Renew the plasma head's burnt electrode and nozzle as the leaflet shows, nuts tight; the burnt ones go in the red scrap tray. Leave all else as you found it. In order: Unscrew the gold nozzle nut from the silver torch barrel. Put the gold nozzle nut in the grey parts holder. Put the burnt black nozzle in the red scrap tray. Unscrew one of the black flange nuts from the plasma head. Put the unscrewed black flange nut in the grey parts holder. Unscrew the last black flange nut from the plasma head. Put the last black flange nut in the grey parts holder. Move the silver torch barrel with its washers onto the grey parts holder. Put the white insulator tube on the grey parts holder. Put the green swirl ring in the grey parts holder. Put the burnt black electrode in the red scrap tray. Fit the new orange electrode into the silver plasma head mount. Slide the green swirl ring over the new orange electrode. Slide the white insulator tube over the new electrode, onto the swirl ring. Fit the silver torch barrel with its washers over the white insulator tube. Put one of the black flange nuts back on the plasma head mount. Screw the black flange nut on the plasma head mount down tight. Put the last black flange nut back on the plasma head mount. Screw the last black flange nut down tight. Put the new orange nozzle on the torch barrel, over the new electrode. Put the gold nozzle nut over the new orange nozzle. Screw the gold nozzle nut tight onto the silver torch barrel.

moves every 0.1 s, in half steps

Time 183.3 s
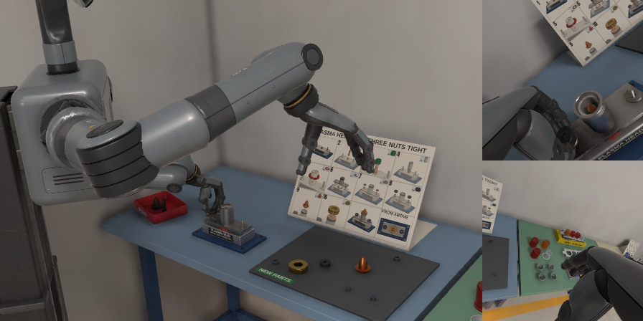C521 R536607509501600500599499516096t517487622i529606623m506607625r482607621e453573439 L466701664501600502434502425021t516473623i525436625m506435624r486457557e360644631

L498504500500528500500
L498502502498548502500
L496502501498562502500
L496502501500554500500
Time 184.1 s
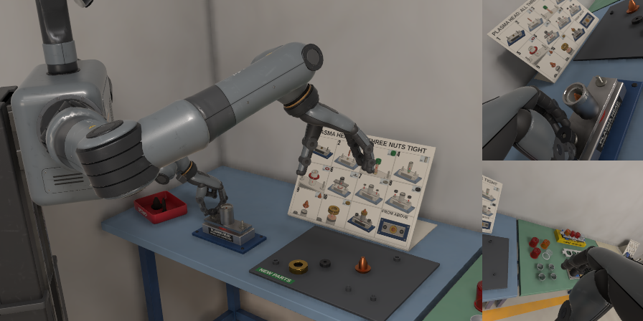C521 R536607509501600500599499516096t517487622i529606623m506607625r482607621e453573439 L466701665501600501406501466021t517473623i525435625m506435624r486457557e356630650

hold
Lt501491498i500506498m500504498
Lt500497500i500502500m500501500
Lt500501500i500499500m500499500
Lt500501500i500499500m500499500
Lt500502500i500498500m500498500
Lt500503500i500498500m500498500
Lt500506500i501493500m500494500r500501502
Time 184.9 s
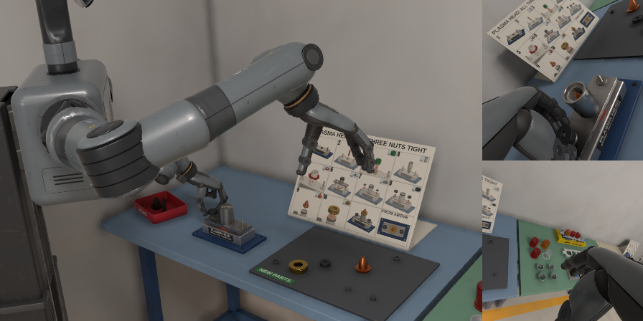C521 R536607510501600500599499516096t517487622i529606623m506607625r482607621e453573439 L466701665501600501406501466028t517476623i525431625m506432624r486457557e356630650

Lt500507500i501490499m500491500r500501505
Li501492499r500501505
Li500497500r500501506
Lr500501505
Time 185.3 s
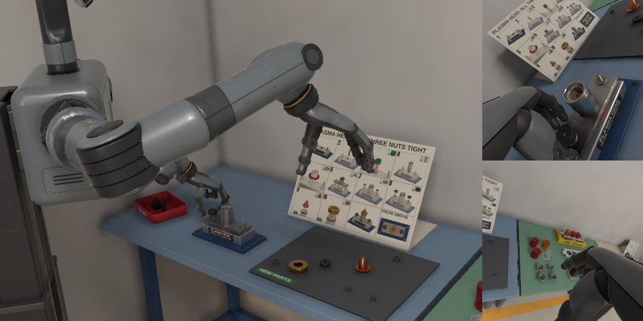C521 R536607510501600500599499516096t517487622i529606623m506607625r482607621e453573439 L466701665501600501406501466042t517482623i526423625m506424624r487459563e355630650

Lr500501504
Li500501500
Lr500500501
Lr500500501
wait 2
L505496511500488500500
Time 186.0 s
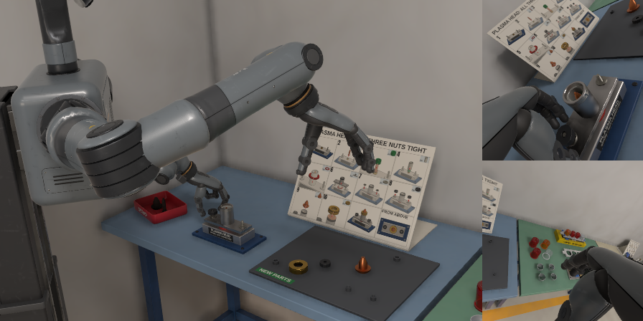C521 R536607510501600500599499516096t517487622i529606623m506607625r482607621e453573439 L466701665501600501406501465042t517483623i526424625m506424624r487460567e356630650

L511494522500478500500e511520489
L517496528500474500500
L520498531500472500500
L521498527500472500500
